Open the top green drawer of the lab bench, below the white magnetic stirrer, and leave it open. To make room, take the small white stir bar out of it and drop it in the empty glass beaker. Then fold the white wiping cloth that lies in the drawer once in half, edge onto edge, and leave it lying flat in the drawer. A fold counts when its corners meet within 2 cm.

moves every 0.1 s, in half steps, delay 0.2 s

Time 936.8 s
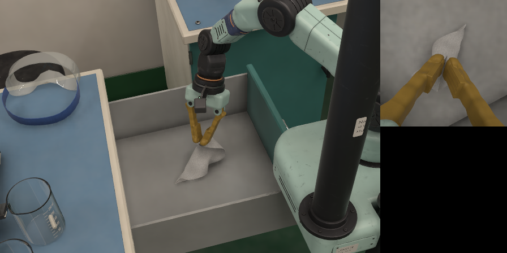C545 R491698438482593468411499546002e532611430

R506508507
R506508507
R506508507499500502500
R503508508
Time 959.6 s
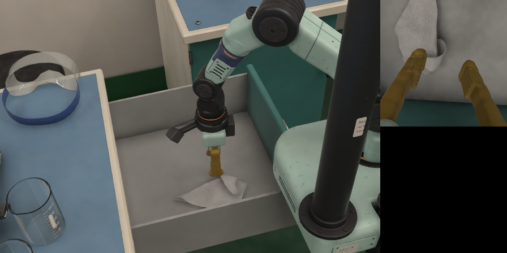C545 R499704427499600500492500600044e527604415

R506510501
R507510499
R505510498
R504510500
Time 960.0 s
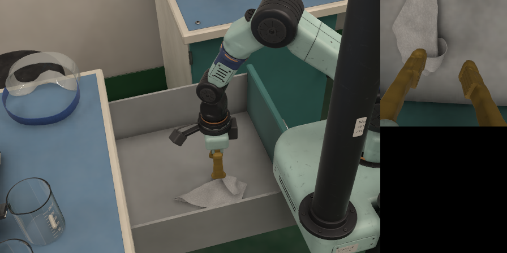C545 R500706427499600500493500600044e527605415

R503512499
R503512499
R503512499
R503512499
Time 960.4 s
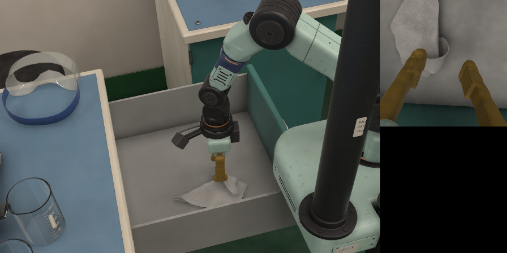C545 R501708427499600500493500600044e526606416

R503512499
R501510498
R500510500
R500512500
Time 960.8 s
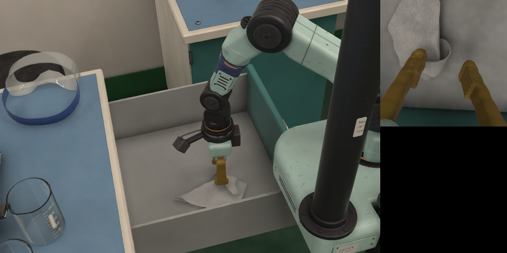C545 R502711426499600500493500600044e525608416

R500512500
R500510500
hold
hold
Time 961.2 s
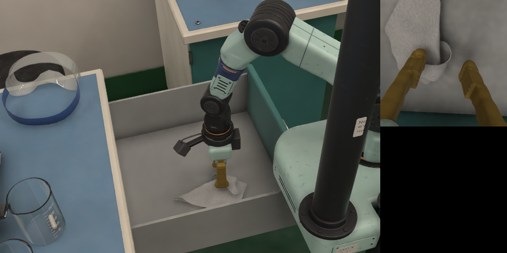C545 R502713426499600500493500600044e524610416

R500500500500500500488
hold
hold
hold
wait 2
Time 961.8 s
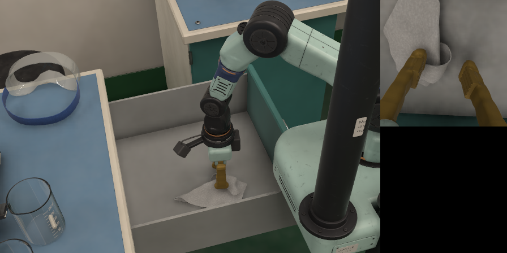C545 R501714426499600500493500600044e524611416

R500500500500500500488
hold
hold
R502498501500500500490
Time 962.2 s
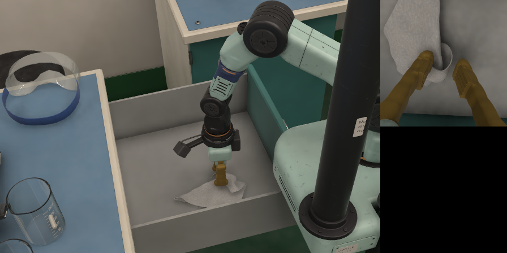C545 R501714426499600500493500600020e524611416

hold
R500500500500500500497
hold
R500500500500500500495
